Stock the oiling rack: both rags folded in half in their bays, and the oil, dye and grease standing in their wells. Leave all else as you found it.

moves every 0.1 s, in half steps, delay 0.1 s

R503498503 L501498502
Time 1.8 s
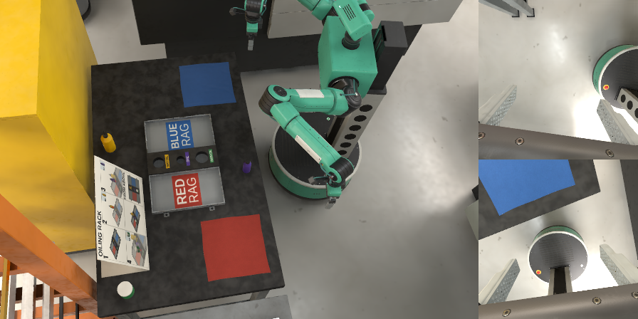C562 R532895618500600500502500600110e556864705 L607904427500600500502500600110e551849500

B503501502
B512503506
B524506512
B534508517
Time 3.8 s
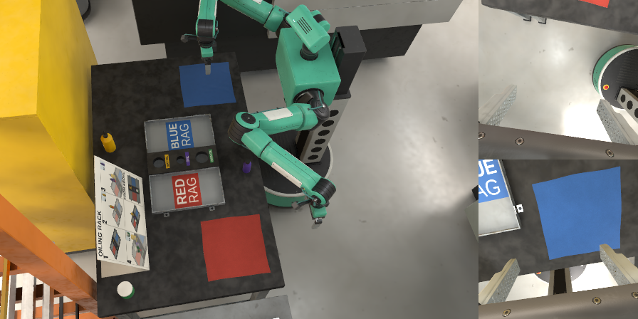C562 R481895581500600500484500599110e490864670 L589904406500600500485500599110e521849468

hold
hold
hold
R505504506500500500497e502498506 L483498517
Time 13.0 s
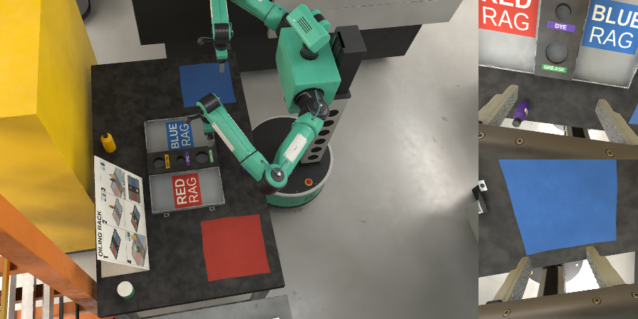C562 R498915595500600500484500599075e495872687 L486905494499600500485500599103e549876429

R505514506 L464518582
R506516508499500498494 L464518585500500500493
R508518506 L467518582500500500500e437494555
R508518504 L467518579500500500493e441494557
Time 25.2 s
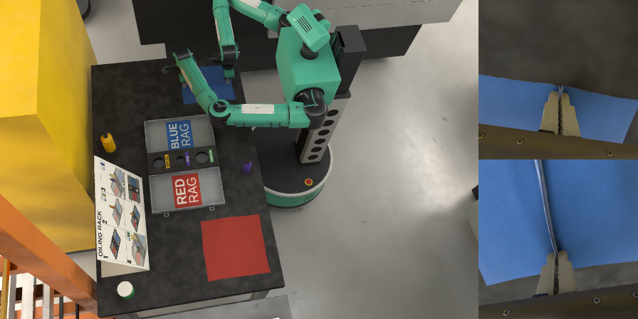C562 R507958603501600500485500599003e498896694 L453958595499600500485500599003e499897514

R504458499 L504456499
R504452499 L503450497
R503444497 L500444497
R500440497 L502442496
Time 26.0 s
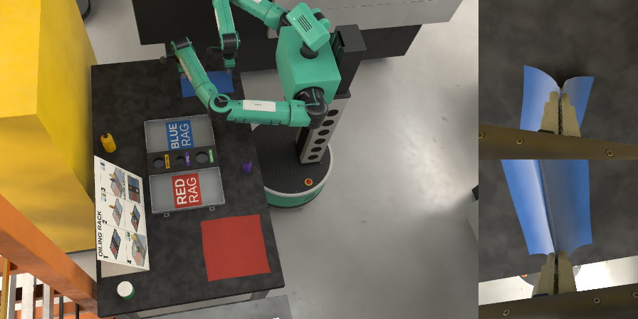C562 R507937603501600500485500599003e498883694 L453937594500600500485500599003e499885513

R494450484 L494450484
R490460475 L488462476
R481466464 L480464467
R474470456 L477468457
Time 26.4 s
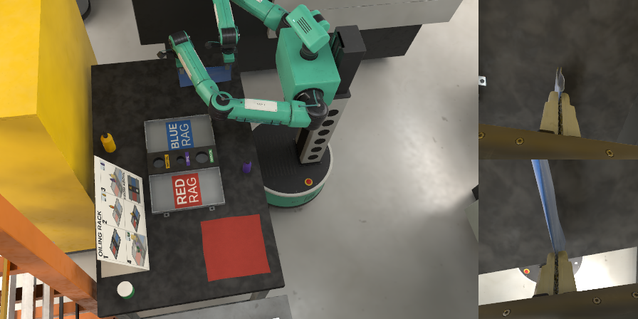C562 R505925599501600500485500599003e497877691 L451926591500600500485500599003e500879512

R472476448 L472474448
R471484443 L471482443
R469492438 L469490438
R466496432498500501500e473492436 L467494429
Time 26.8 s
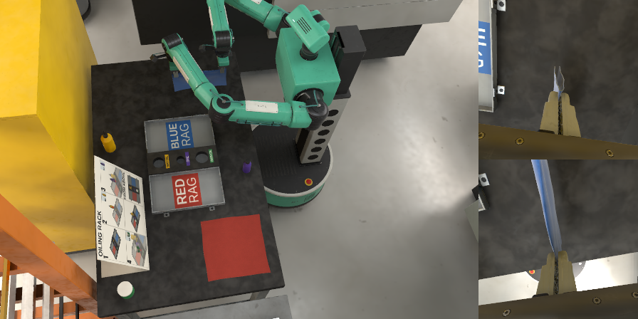C562 R499920589501600501485500599003e491874680 L445921580500600500485500599003e501877506

R462496423e474492428 L463498419
R458496415e475496420 L461498413
R458498412 L459498410
R461498415 L461496413
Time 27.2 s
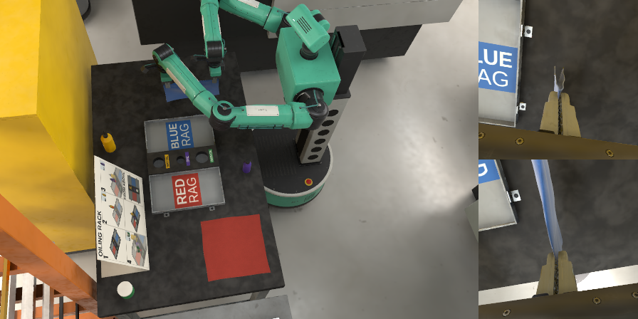C562 R490920572501600500485500599003e485872664 L436920563500600500485500599003e502877498

R466498424 L466496422
R470498436 L471496433
R475500448 L475498445
R480500457 L479500455
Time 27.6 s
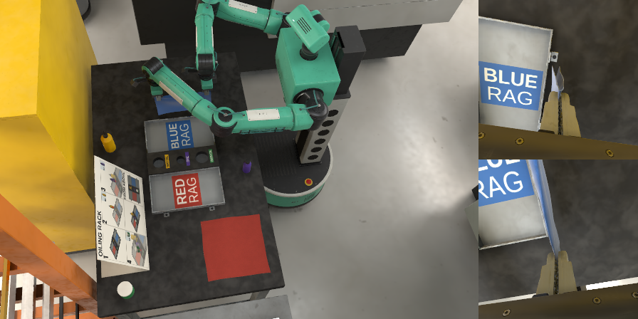C562 R481920555501600500485500599003e482872647 L427920546500600500485500599003e503877492

R482502463 L482502463
R483504467 L484502469
R487504472 L488504473
R492504478 L492504478
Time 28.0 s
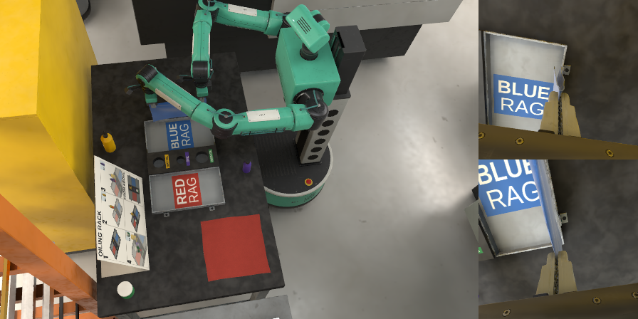C562 R477920546501600500485500599003e482873638 L422921537500600500485500599003e503878490

R497502487 L497502487
hold
hold
R503498503
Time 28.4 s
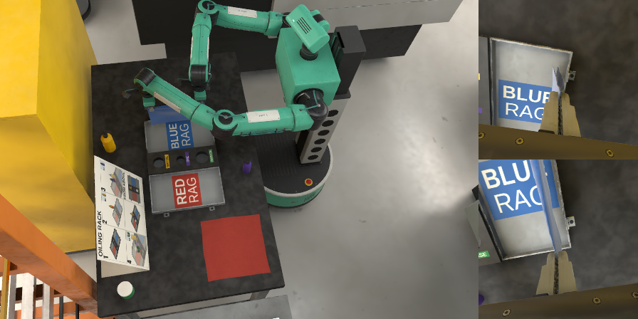C562 R475921543501600500485500599003e481873635 L421921533500600500485500599003e503878490

hold
hold
L503498503
R503498503
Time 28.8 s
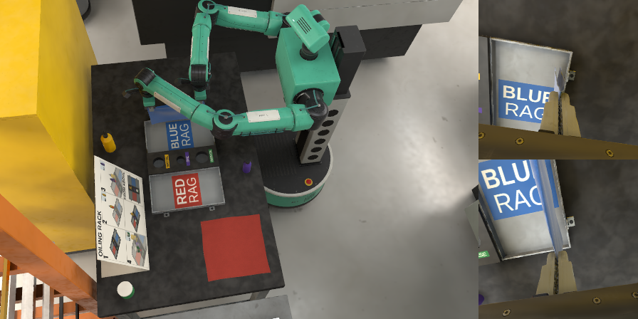C562 R475921543501600500485500599003e481873635 L421921533500600500485500599003e503878490

hold
hold
hold
hold
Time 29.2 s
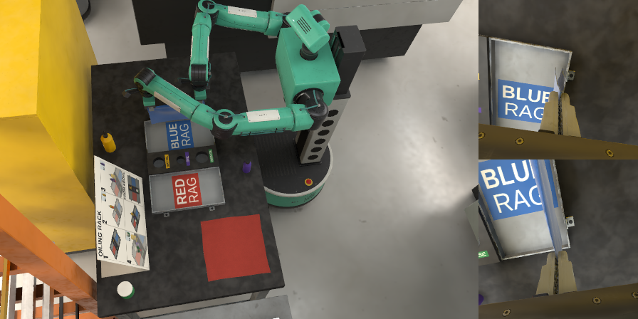C562 R475921543501600500485500599003e481873636 L421921534500600500485500599003e503878490

hold
hold
hold
hold
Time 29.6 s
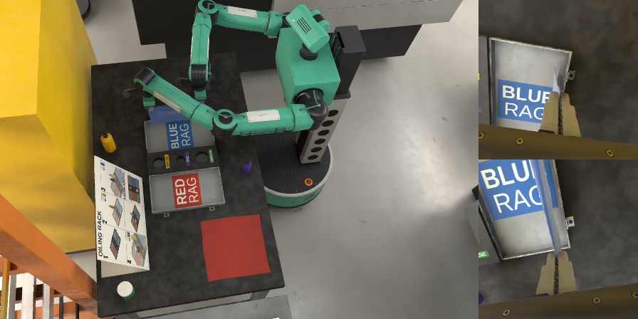C562 R475921543501600500485500599003e481873636 L421921534500600500485500599003e503878490

hold
hold
hold
hold
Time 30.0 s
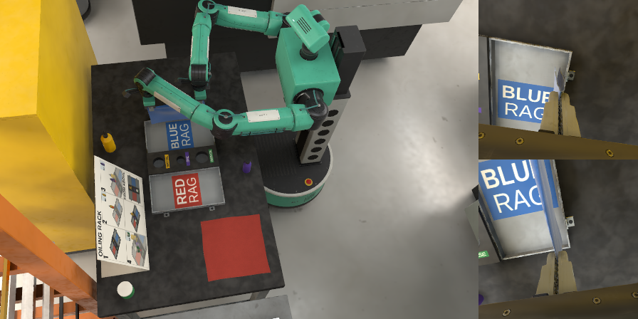C562 R475921543501600500485500599003e481873636 L421921534500600500485500599003e503878490

hold
hold
hold
hold
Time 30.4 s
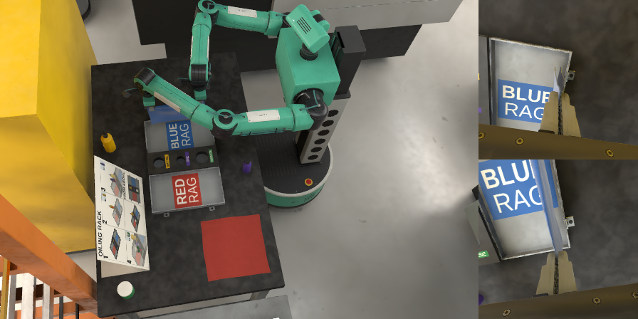C562 R475921543501600500485500599003e481873636 L421921534500600500485500599003e503878490

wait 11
R502508499503500500500 L503508500503500500500
R502518499506500501500 L503518500506500501500
R502524499506500501500 L504524499506500501500
R503524497507500502500 L504524499507500502500
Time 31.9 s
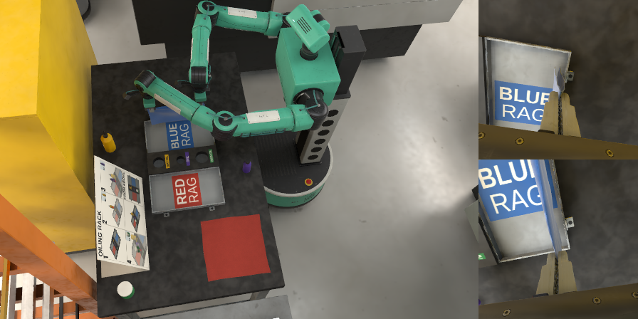C562 R475924543501600503485498599003e481874634 L421924534500600502485498599003e503880489

R504528492510500502500 L506526495511500504500
R504528486513500503500 L505528488514500501500
R505528481515500503500 L506528479514500501500
R506526476513500503500 L505524475513500503500
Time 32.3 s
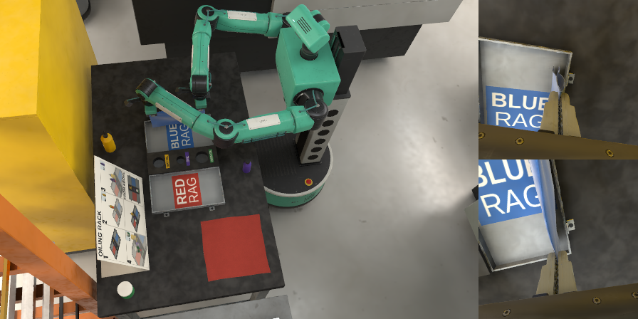C562 R476930541499599511485489598003e481876629 L422931532498599511485489598003e504884483

R508522472513500503500 L507522471513500503500
R507522471513500503500 L508520470514500501500
R507522468513500503500 L510524468514500501500
R507524468513500503500 L507524468514500504500
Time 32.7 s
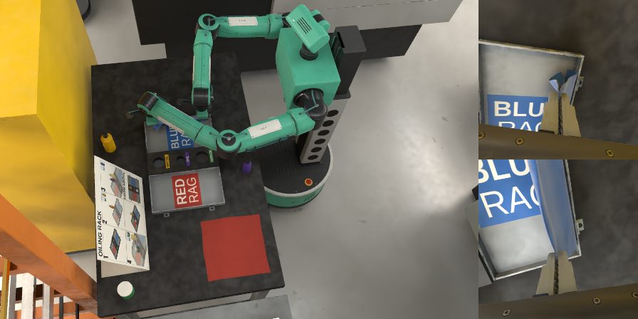C562 R477936534498598521486479597003e483877617 L423936525497598521485479597003e508890473

R507526468513500503500 L507526468513500503500
R506526469514500504500 L507526468514500501500
R505526472514500504500 L507528471514500501500
R507526471513498503500 L507526471513500503500
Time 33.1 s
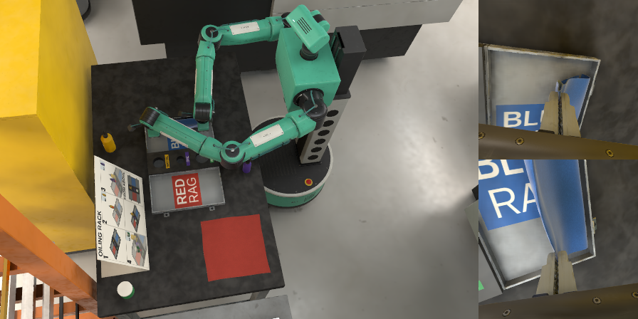C562 R478942527496595531486468594003e486880603 L424943517495595531485468594003e512896465

R507526474513498503500 L505526475513500503500
R505526475513500503500 L506524476513500503500
R505526478510500502500 L506526479511500501500
R506524482507500502500 L506524482510500502500
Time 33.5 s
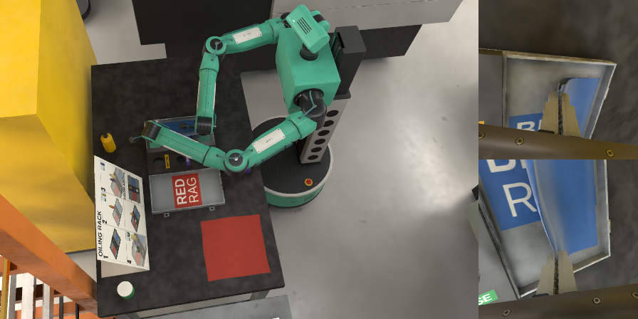C562 R479949520495591541486459590003e492883591 L425949511494591540486459590003e516902459

R504522486507500502500 L506520485507500502500
R504516489506500501500 L504516486506500501500
R504512492503500500500 L504512492
R503508495501500502500 L502508496503500500500
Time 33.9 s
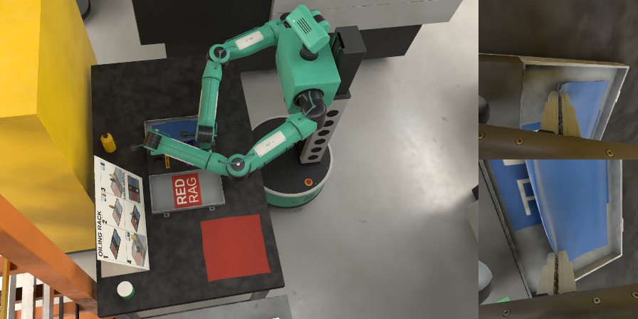C562 R479953517494589545487454588003e496887583 L425954507493589545486454588003e519906456

R503504497501500502500 L503504497
R503502500 L503502497501500502500
hold
hold
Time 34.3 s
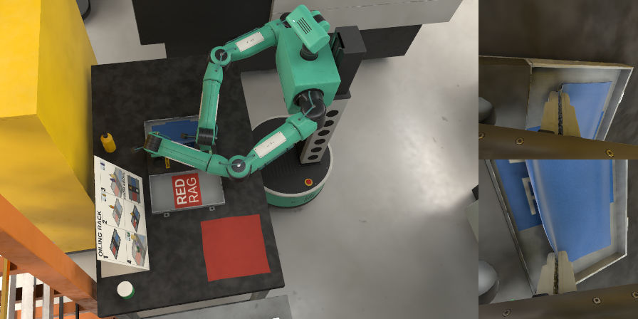C562 R479955516494589546487454588003e497888581 L425955506493588546487453587003e519907455

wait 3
L503496503
R501496504
hold
R503498503502500499500
hold
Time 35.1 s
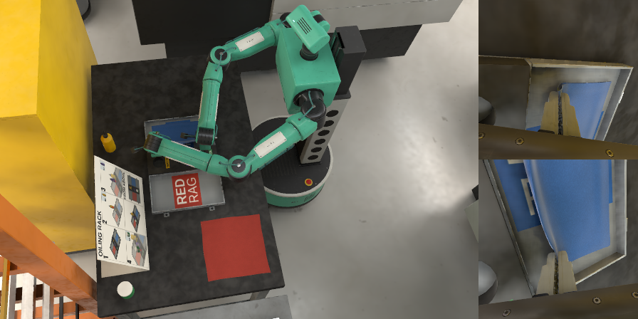C562 R479954516494589546487454588003e497888581 L425955507493588546487453587003e519907455

hold
hold
R503498503498500501513 L501498504500500500513
hold
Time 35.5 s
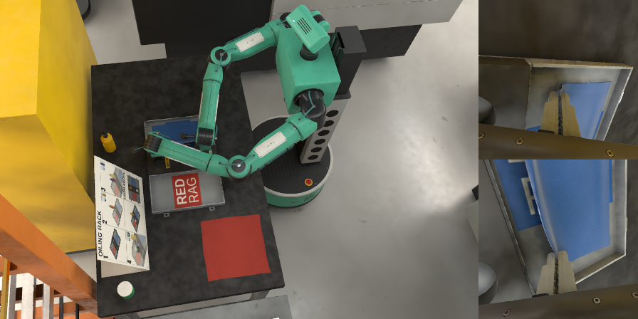C562 R479955516494588547487453587003e497889581 L425955507493588546487453587003e519907455

R501496502 L503496503
hold
hold
R503492500 L502492499
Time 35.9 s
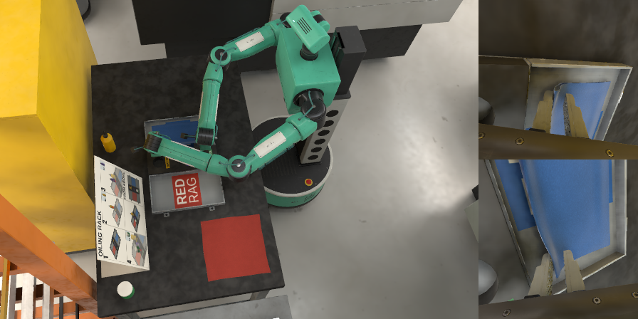C562 R479954516494588546487453587016e497888581 L425955507493588547487453587016e519907455

R502484496500500500504 L502482493500500500505
R502476490e507506489 L502474490497500500500
R505470488497500500505e505516493 L505468491494500499500
R505468488492500499500e500506497 L505464491492500499500
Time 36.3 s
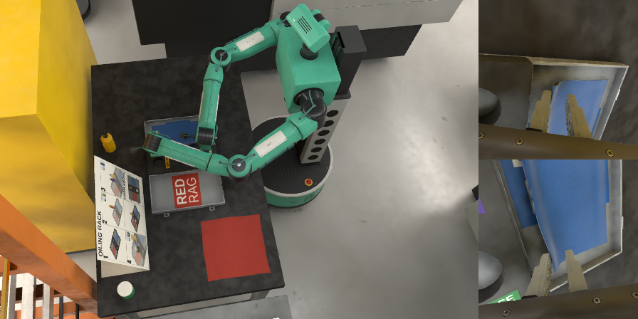C562 R479950514494589546487454588022e498888580 L425951505493589545487454588021e519905455

R504464489489500499506e498486504 L504466486490500498507
R503458495486500499500e493468514 L506456482487500497500
R504460502485500497505e486476524 L511456478485500497506
R501458510485500497500 L514450473483500498500
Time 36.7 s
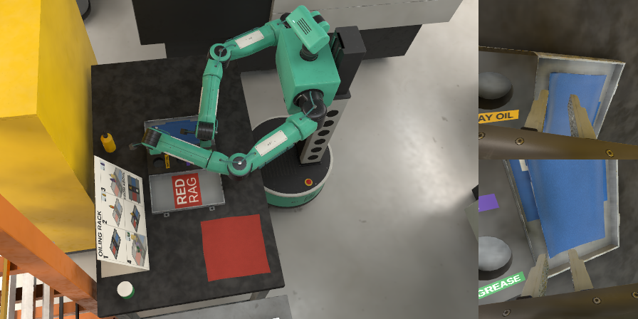C562 R480943511495592538486462591033e497885582 L426943501494592538486462591034e519900454

R498458517482500497506e476474546 L519452466480500498505
R497458521479500497500e472472554 L525452461479500497500
R498460523479500497505e475480557 L528452461481500495506
R498464523482500497500 L529456460482502497500
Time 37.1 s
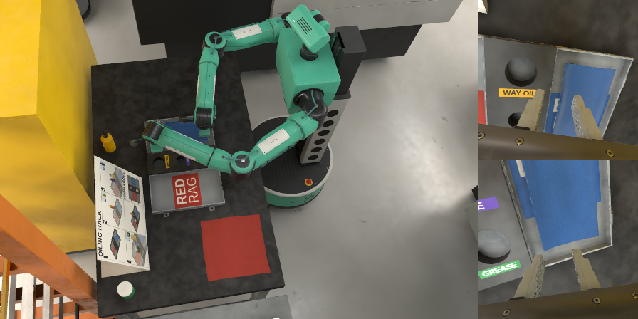C562 R479934515497597524485476596044e491879593 L431932493496597524485476596045e521892451

R498466523485500497500 L532462460483502498500
R497468521487500497500 L538464458486500499500
R497470521487500497500 L545470460487500497500e527476473
R495470522489500499500 L554472458489500496500
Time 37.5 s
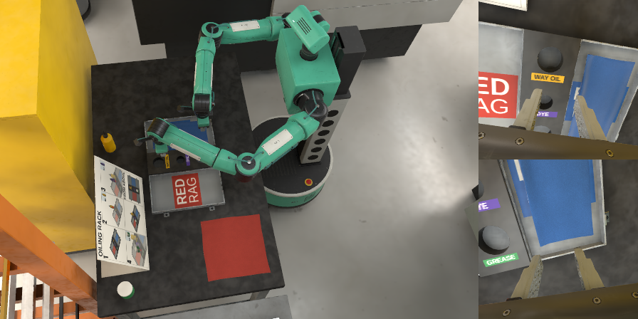C562 R478927519499599513485487598044e487876604 L438925483497599512485487598045e525886446

R496472524490500498500 L564472458490500498500
R496474524490500498500 L571474457490500498500
R496474524492500499500 L578476456490500498500
R495476522493500498500 L582478461493500498500
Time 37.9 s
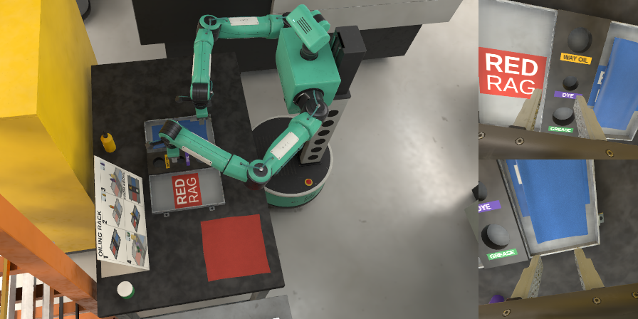C562 R477921524500600504485496599044e484874613 L452919473499600504485495599045e536882437

R495480519494500499500 L583480465496500498500
R494484518494500499500 L579486473496500498500
R496488514 L576490481
R495492512 L570494494499500498500
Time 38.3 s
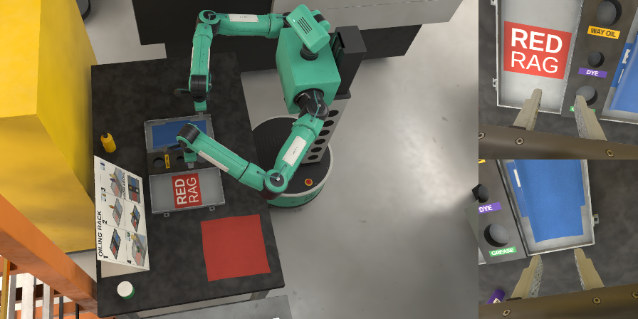C562 R476917527500600500485500599044e483873619 L470916466499600501485499599045e550882427

R498494510 L567496502499500498500
R496496508 L563498507
R495496507 L563498510
R497496505 L562498516e540498485
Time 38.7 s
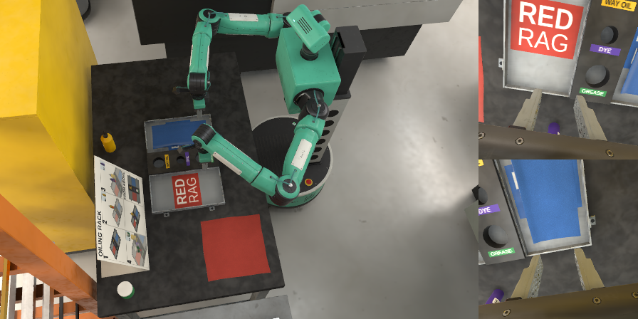C562 R474916529501600500485500599044e483873621 L484916465499600500485500599045e562884421

R498496507 L561498520
R498496507 L559498524
R497496505 L558500529
L557502534
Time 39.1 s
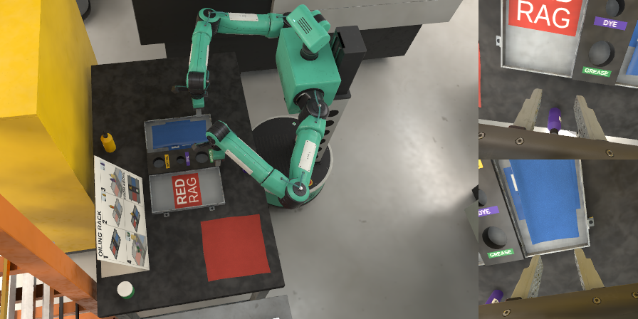C562 R473916530501600500484500599044e483873621 L497916470499600500485500599045e570884418

R498498504 L555502538
R498498504 L556502545
R498496504 L555502550
R499496506 L553504557
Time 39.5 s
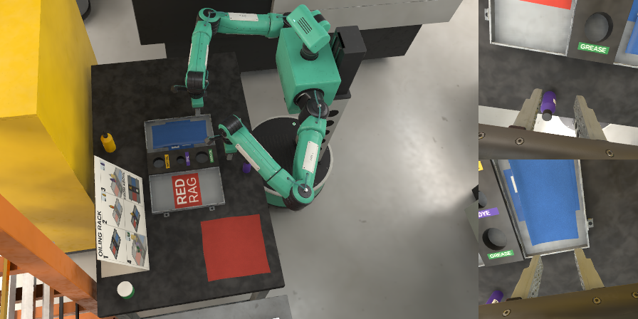C562 R473916530501600500485500599044e483873622 L510917478499600500485500599045e575884417

R501498504 L552506563e491492502
L540504548
L518500522
R501498502
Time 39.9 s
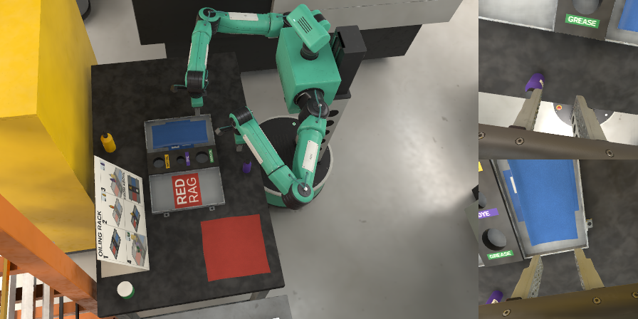C562 R472916530501600500485500599044e483872622 L519918489500600499485500599045e574883417

hold
hold
B500502500
B500508500
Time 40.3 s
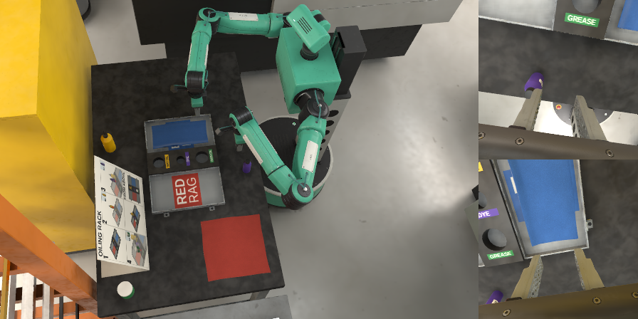C562 R472916530501600500485500599044e483872622 L519918489500600500485500599045e574883417

B500516500
L503500497 B500524500
B499531500
B499539500
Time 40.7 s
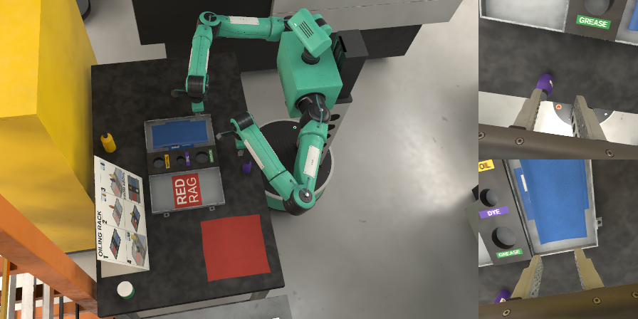C562 R474915522501600500485500599044e484872615 L520918481500600500485500599045e575883411

B499545500
B499550500
B499556500
B499560500
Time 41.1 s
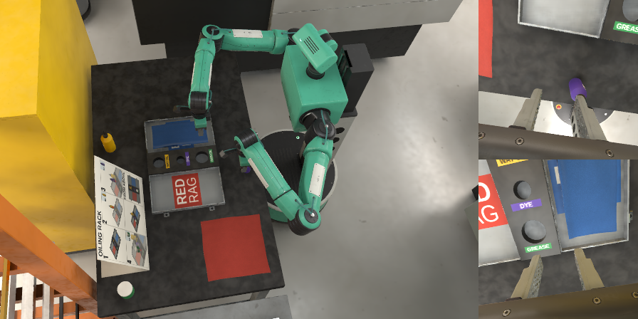C562 R477915502501600500485500599044e487872596 L524918460500600500485500599045e579883392

B499563500
B499566500
B498568500
B498568500
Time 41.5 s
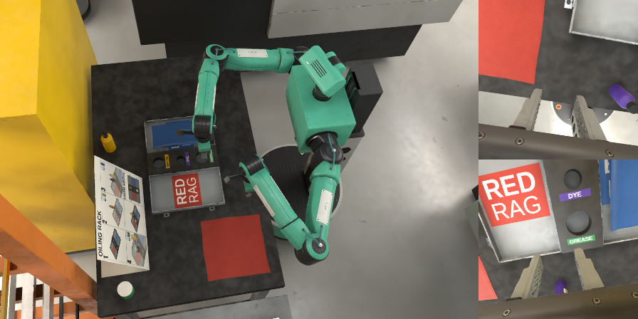C562 R482916473501600500485500599044e492872569 L529919432500600500485500599045e583883364

B499568500
B499567501
B499564501
B499561500
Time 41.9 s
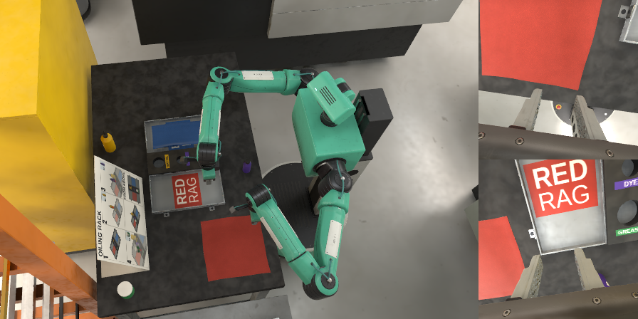C562 R488916443501600500484500599044e497872539 L534919402500600500485500599045e589883334

B499558500
B499552500
B499547500
B499540500
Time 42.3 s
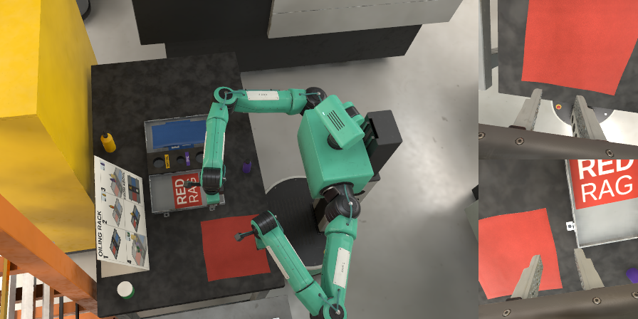C562 R492916419501600500484500599044e502872514 L539919378500600500485500599045e593883309

B499534500
B499527500
B500519500
B500511500
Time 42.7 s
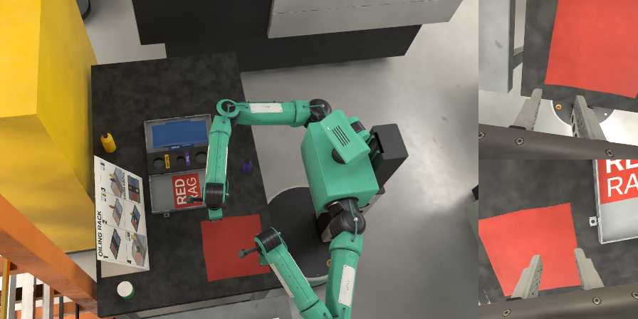C562 R495915405501600500484500599044e505872499 L541919364500600500485500599045e596883294

hold
hold
R503498503
hold
